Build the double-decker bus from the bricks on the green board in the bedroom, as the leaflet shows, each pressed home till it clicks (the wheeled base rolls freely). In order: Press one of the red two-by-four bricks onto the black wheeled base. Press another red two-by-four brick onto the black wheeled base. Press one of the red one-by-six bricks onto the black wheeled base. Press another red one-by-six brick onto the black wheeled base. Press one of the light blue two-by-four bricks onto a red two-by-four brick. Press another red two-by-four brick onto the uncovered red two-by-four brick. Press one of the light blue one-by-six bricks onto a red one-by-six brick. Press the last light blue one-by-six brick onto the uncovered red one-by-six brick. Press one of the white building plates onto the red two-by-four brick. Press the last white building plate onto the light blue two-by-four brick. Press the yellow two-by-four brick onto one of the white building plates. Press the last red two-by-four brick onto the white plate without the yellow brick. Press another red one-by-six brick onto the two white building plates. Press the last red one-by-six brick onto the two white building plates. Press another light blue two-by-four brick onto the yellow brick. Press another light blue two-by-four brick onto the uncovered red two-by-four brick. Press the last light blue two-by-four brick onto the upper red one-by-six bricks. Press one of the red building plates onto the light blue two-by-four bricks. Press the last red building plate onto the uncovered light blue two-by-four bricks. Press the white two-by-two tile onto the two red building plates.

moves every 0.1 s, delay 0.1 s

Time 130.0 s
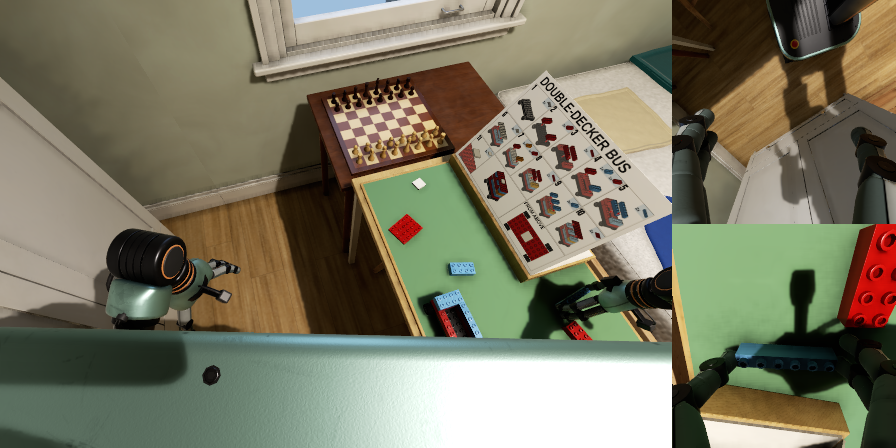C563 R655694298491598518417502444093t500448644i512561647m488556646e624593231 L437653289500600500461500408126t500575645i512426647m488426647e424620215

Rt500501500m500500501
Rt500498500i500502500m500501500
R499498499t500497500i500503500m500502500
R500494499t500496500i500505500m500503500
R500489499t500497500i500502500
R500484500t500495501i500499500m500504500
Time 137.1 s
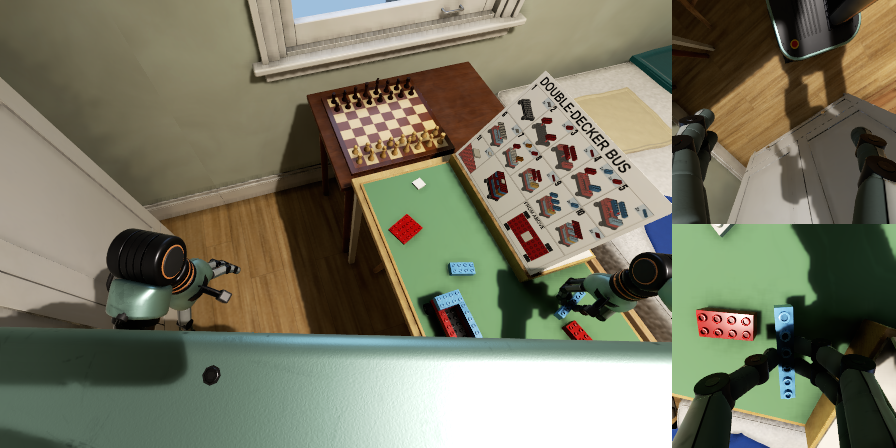C563 R640683290500600500433500574009t500488645i512515646m488514646e631580225 L437653289500600500461500408126t500575645i512426647m488426647e424620215

R457487482500480502500
R456487483500479502500
R456488484500480501500
R455488485499479501500
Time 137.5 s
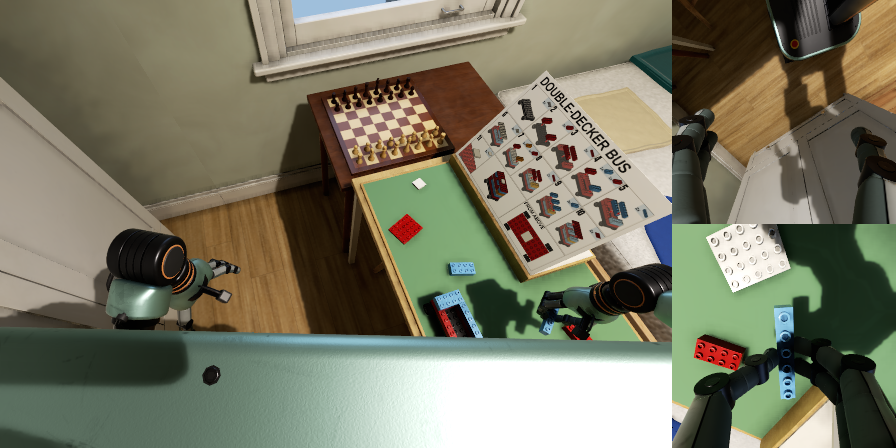C563 R622678283499600500415499552009t500488645i512515646m488514646e637565227 L437653289500600500461500408126t500575645i512426647m488426647e424620215

R455488487499479501500
R455488489500479501500
R454489490501480501500
R454490492500479501500
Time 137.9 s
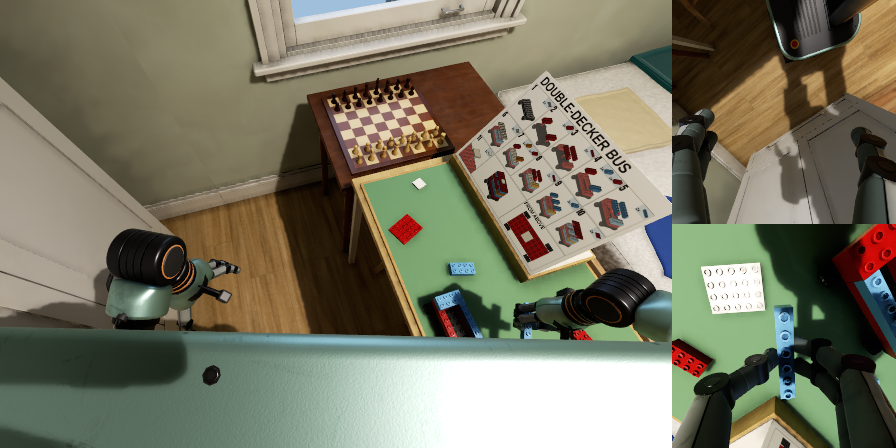C563 R607674279498600499404499529009t500488645i512515646m488514646e637565226 L437653289500600500461500408126t500575645i512426647m488426647e424620215

R453490494500479501500
R452490496500479501500
R453490497501480501500
R455491499501481501500
